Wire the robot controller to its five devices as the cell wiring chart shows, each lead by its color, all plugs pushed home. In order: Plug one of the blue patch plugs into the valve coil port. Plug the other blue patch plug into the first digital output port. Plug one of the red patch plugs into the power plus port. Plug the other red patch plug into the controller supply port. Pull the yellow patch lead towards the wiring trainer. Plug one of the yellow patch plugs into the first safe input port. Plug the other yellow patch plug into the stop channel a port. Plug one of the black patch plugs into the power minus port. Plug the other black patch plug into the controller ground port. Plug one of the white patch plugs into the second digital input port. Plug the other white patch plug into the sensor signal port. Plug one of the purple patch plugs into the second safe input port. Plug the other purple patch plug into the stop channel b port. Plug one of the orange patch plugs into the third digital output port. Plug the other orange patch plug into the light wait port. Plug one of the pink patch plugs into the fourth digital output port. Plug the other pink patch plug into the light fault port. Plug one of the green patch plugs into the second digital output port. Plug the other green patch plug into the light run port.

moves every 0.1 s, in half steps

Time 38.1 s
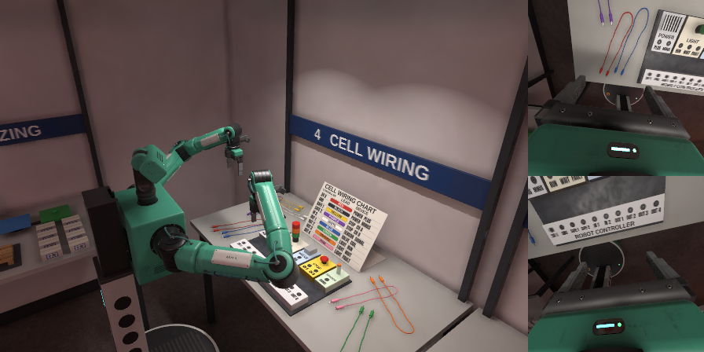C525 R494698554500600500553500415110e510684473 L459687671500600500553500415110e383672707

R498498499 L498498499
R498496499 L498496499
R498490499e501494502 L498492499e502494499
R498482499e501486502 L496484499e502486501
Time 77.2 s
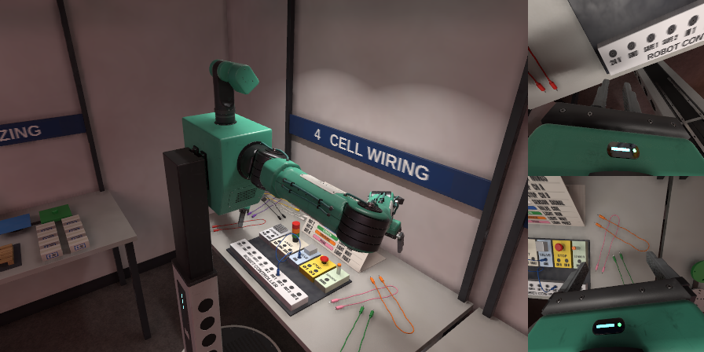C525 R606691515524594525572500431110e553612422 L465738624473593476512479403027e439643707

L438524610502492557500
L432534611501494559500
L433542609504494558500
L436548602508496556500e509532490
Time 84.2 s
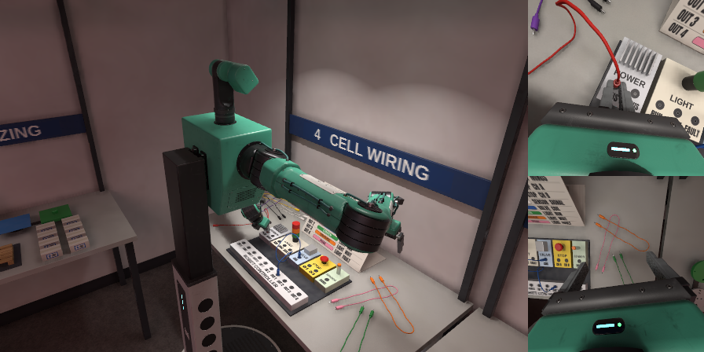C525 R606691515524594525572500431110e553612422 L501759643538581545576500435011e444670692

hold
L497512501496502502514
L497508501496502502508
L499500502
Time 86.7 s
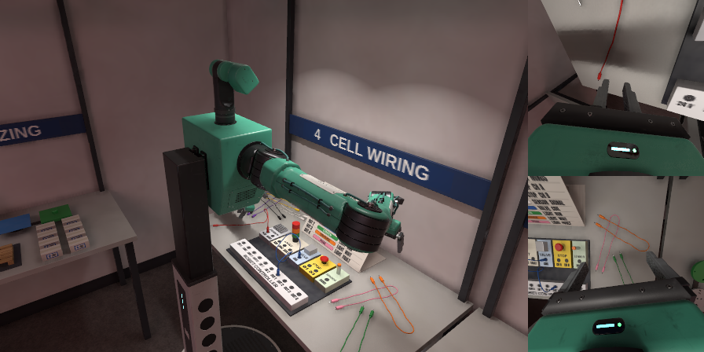C525 R606691515524594525572500431110e553612422 L462745658454585526521539411026e440647705

L439526541466514557500
L438524538463510552500e512508496
L438524538462508549500e513512495
L441526537464508543500
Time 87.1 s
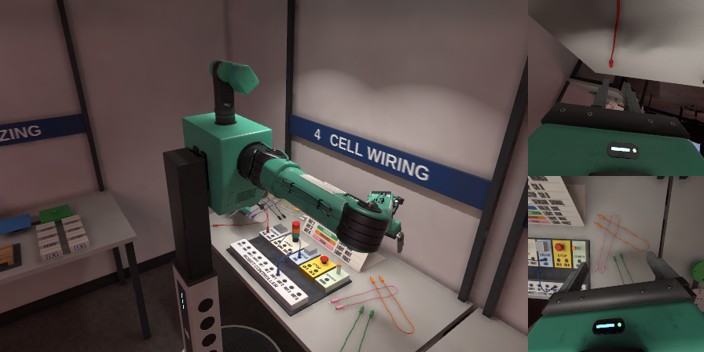C525 R606691515524594525572500431110e553612422 L449751667424564511501518402026e442649704

L445528531467504535500
L452532525479502524500
L460534516491502510500
L468532508
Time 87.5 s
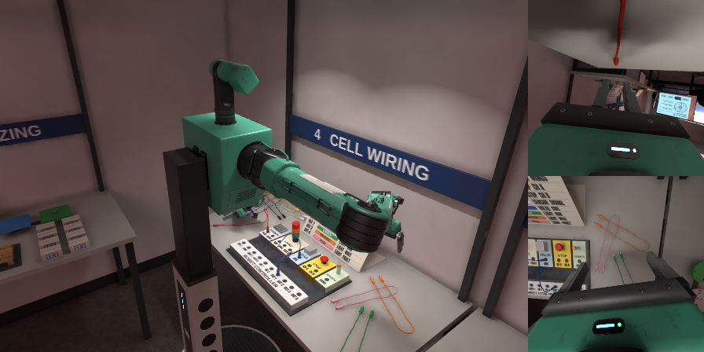C525 R606691515524594525572500431110e553612422 L439758673413550503497500400026e442655702

L479524505
L489512502
hold
hold
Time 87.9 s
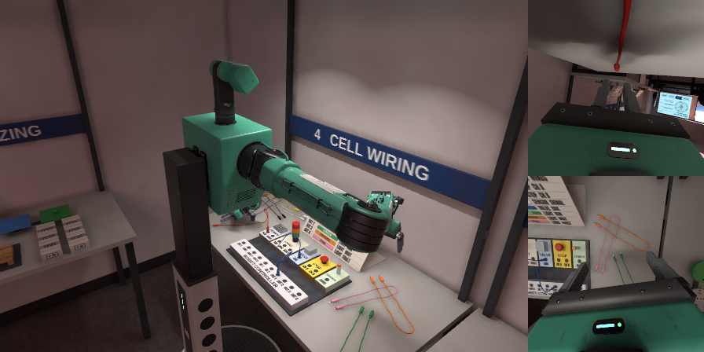C525 R606691515524594525572500431110e553612422 L436761673413550503497500400026e441656701

L480506501500494500500
L461514500500486500500
L454526500499482497500
L461534500499484497500
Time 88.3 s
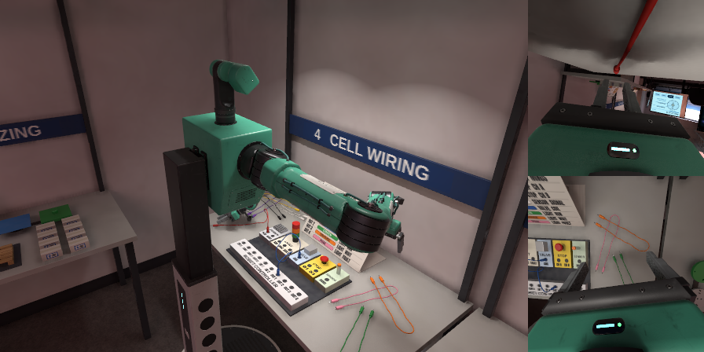C525 R606691515524594525572500431110e553612422 L430764674414550495505500400026e436657701

L476534500500490500500e498516492
L490528501e511516491
L498518499
L498508499500500500473
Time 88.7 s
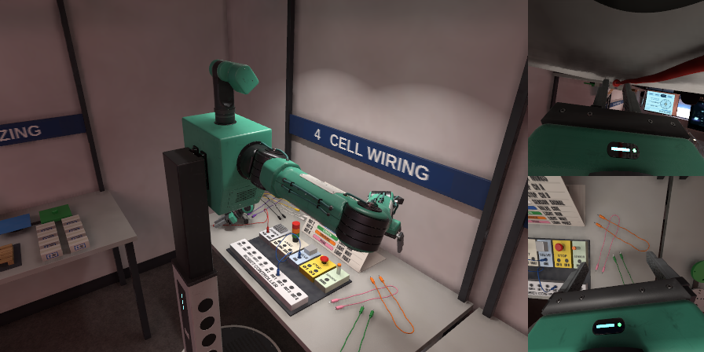C525 R606691515524594525572500431110e553612422 L427770674414550491510500400026e437661699

hold
L497502501
hold
hold
hold
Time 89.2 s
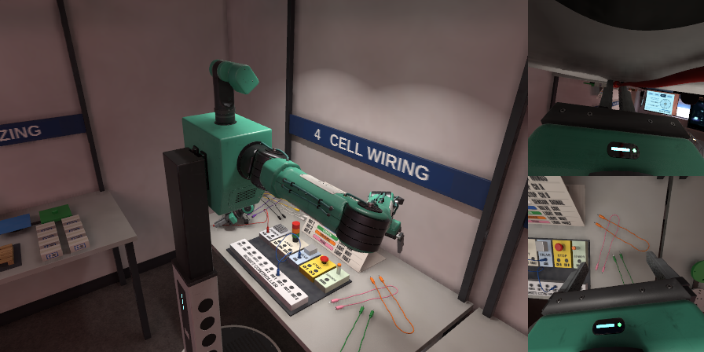C525 R606691515524594525572500431110e553612422 L427771674414550491510500401012e437661699

L499480502
L508458503501500498500
L535438502503500495500
L566430499508500491500
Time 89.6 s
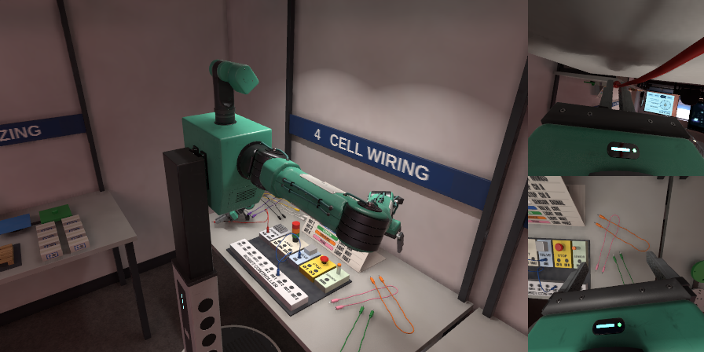C525 R606691515524594525572500431110e553612422 L431763674415552492510501400012e435655702

L594434496522498478500e513452521
L612446491533494465500e517454518
L614454481540490455500e510460514
L608458469543488447500e505468511
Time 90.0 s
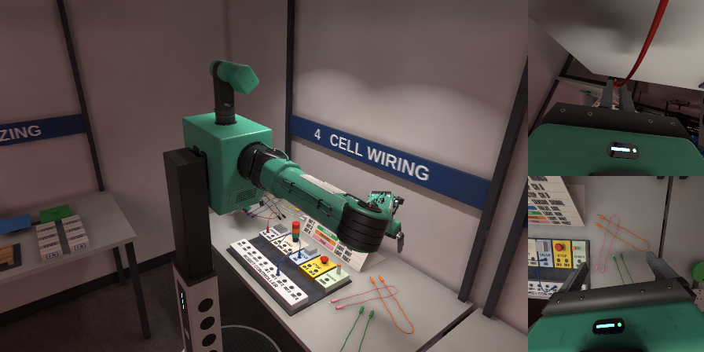C525 R606691515524594525572500431110e553612422 L451752673427568501514517402012e437645706

L594460457541486443500
L579460447536484443500
L559462438532482442500
L547466430529482440500
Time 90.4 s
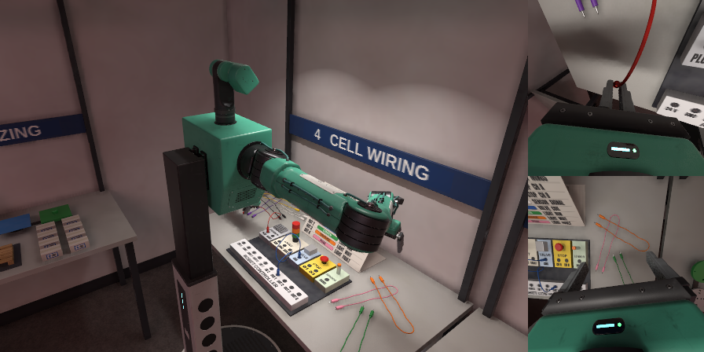C525 R606691515524594525572500431110e553612422 L472742660465591520540534415012e436643707

L531470425524482439500
L519472419521480440500e501544484
L505478417516482441500e502558475
L497484416512484446500e502574468
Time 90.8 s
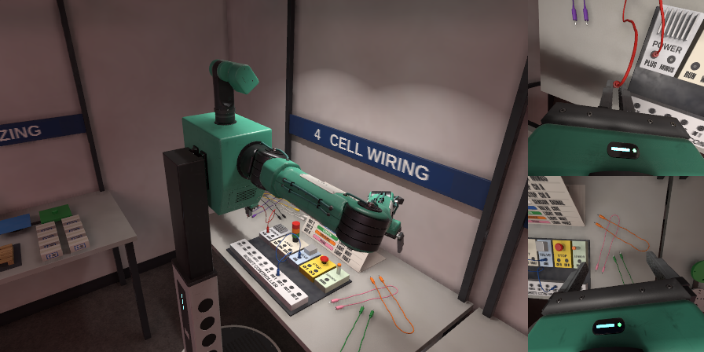C525 R606691515524594525572500431110e553612422 L477736645500595532562525426012e436652703

L484496412509484448500e503586456
L476510411505486453500e504594445
L472534421502492468500e505588443
L475556437502496482500e489578444
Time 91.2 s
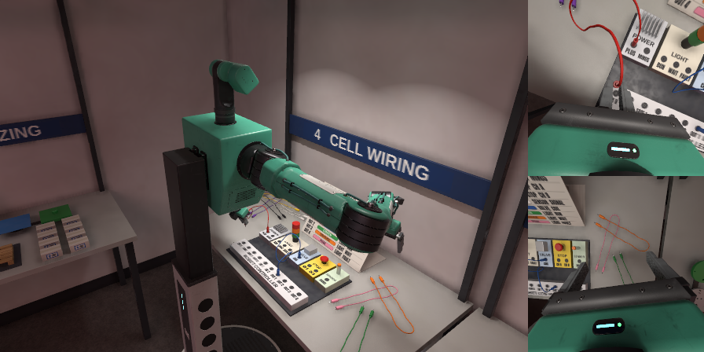C525 R606691515524594525572500431110e553612422 L472738624530587538575502434012e437672692

L485566466500500493500e472550459
L492566490
L496552502
L496534502500500500500
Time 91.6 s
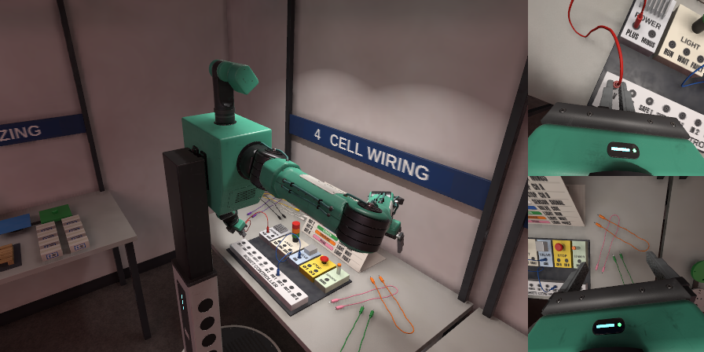C525 R606691515524594525572500431110e553612422 L471752620533586538576500435012e432680686

L497518501
L497506501
hold
L497500501
hold
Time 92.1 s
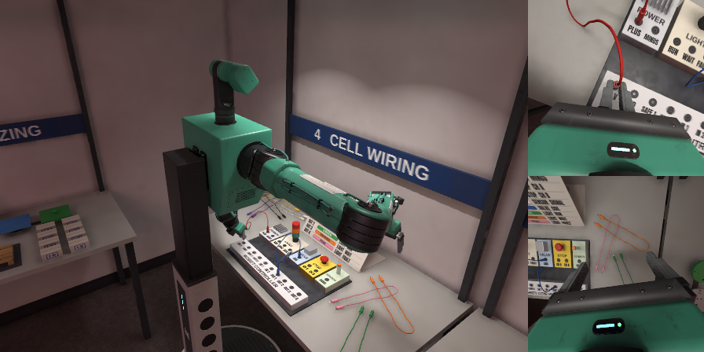C525 R606691515524594525572500431110e553612422 L471754620533586539576500435012e432680685

hold
L498502499
L498504496
L497506498
L497508501
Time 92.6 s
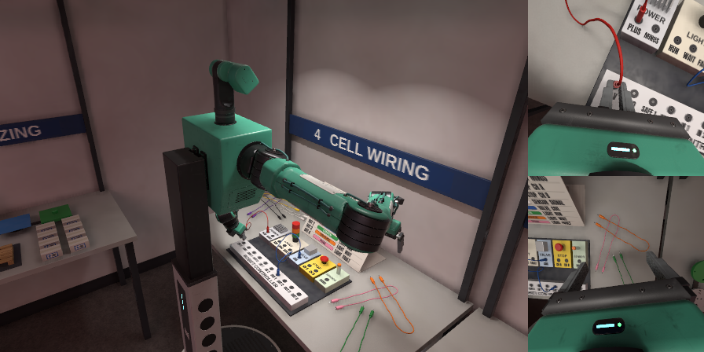C525 R606691515524594525572500431110e553612422 L471755620533586539576500435012e432681685

L497510501
L498508499
hold
L498502499
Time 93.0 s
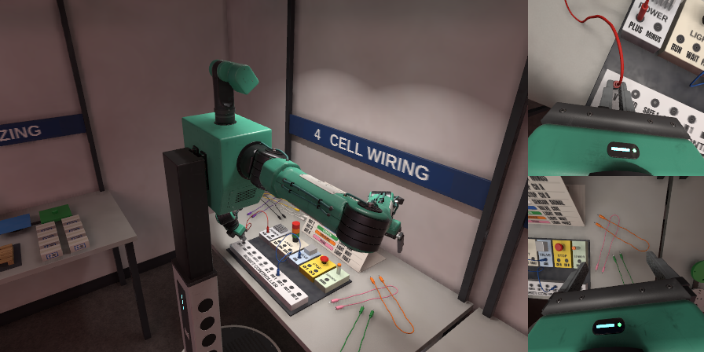C525 R606691515524594525572500431110e553612422 L471757620533586539576501435012e432682684

hold
hold
L498506499
L497510501e506500502
L497512501e507500500
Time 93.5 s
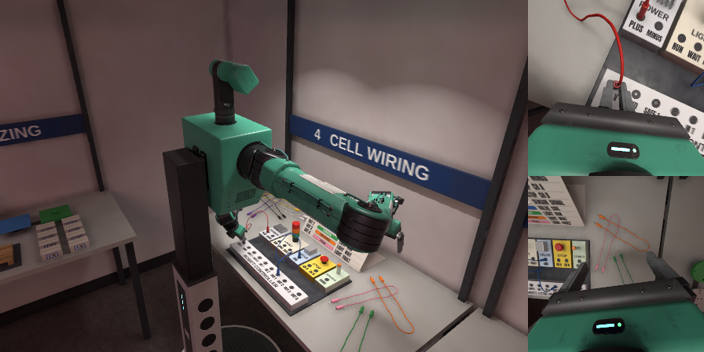C525 R606691515524594525572500431110e553612422 L470758620533586539576501435012e432682684

L497514501
L497516501
L498516499
L497512501
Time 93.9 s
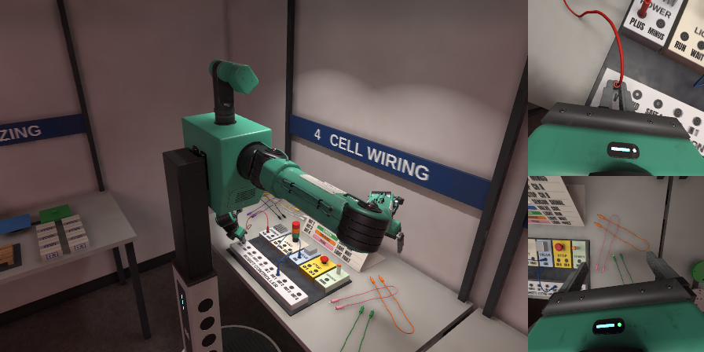C525 R606691515524594525572500431110e553612422 L470760620533586540576501435012e433682683

L497510501497500501515
L497504501497500501508
L499498502
L497492501
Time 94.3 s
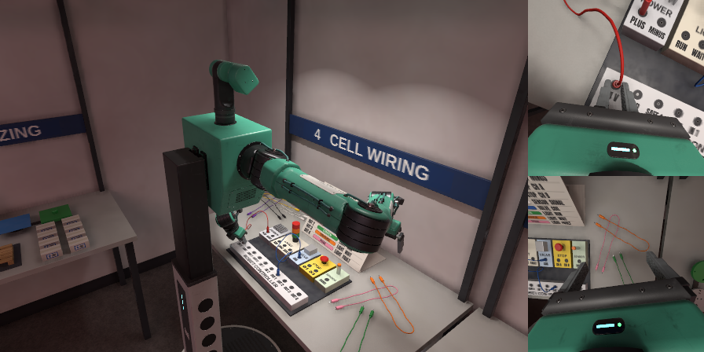C525 R606691515524594525572500431110e553612422 L471760620533586539576500435020e432682684

hold
L497498501
hold
hold
hold
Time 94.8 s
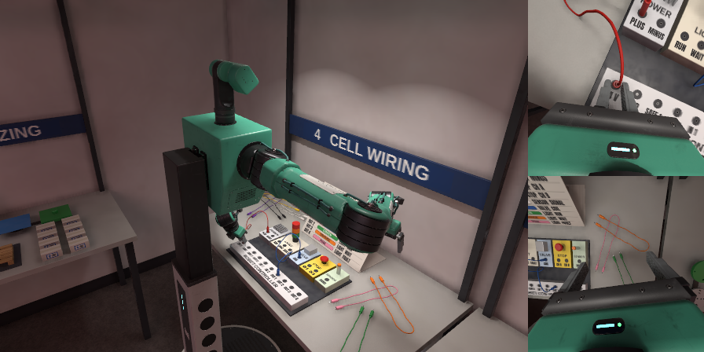C525 R606691515524594525572500431110e553612422 L470760620533586539576500435020e432682684

L493482493
L486460486500500500506e502498501
L477436477
L469426482e473500501
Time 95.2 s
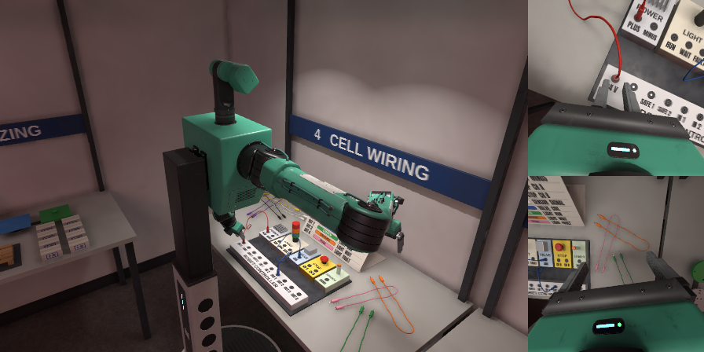C525 R606691515524594525572500431110e553612422 L467749616533586538576500435026e432682684

L464442531500500507500e440464532
L466468590498500513500e429412566
L472488621496500524500e440384578
L481496625495500533500e454382568
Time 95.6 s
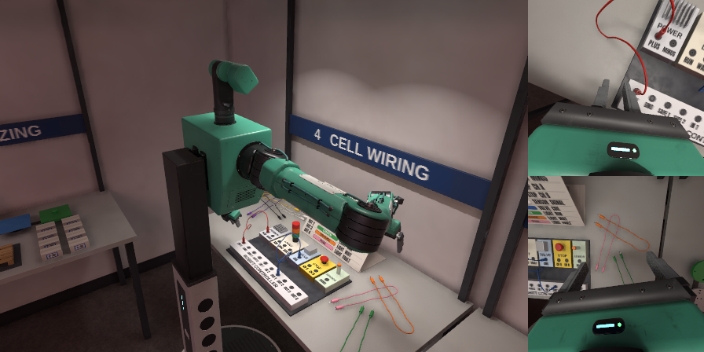C525 R606691515524594525572500431110e553612422 L461743636521591537575510434026e419666695

L487498624494500534500e460388552
L489498623494500537500e466400540
L496500628493500539500e475414529
L504500630493500539500e493432522
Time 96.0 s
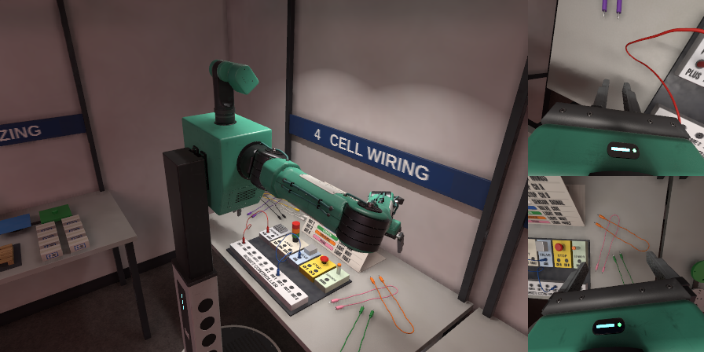C525 R606691515524594525572500431110e553612422 L460743663494594532569527433026e412644704

L519496626493498536500
L530490619493498536500
L543484616492500533500
L553480611494500527500
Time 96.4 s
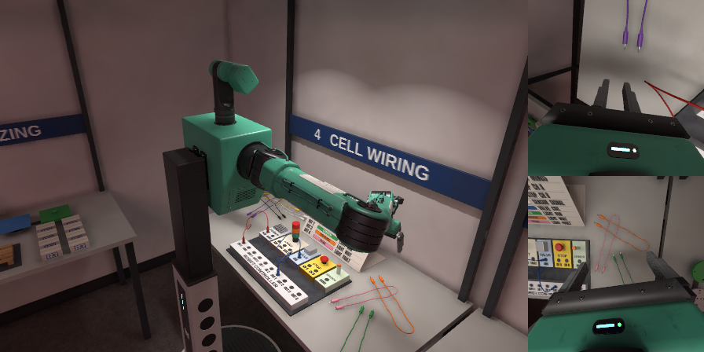C525 R606691515524594525572500431110e553612422 L469741690470592527561540432026e416636707

L562484605495498518500e558490510
L567490601493498510500
L569494602496498499500
L568498604498498489500
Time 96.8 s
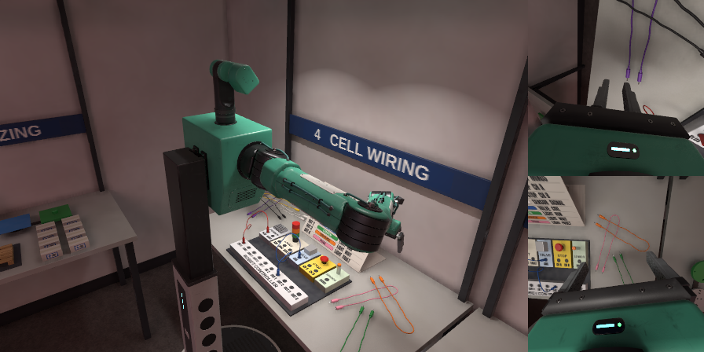C525 R606691515524594525572500431110e553612422 L484739712466591522561540431026e427635709

L564502609498498477500
L561506613499498470500e512498501
L546516618499496463500e503502499
L537524621501496460500e499512497
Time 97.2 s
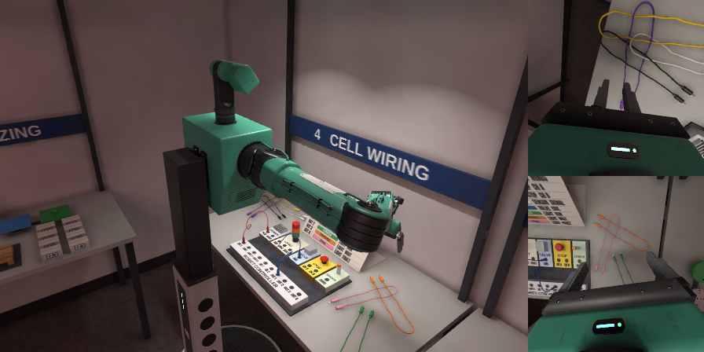C525 R606691515524594525572500431110e553612422 L497742737487597519570523432026e429635709

L521536623502496458500
L510544613501496460500
L502546598502496465500
L496546577502498472500
